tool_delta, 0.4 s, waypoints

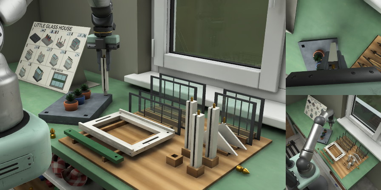R -146 287 1180, 0 100 0, 98 0 -21, 19. Camera 1209, 0 32 95, 100 0 0

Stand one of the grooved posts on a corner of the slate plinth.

R500500510500500500481
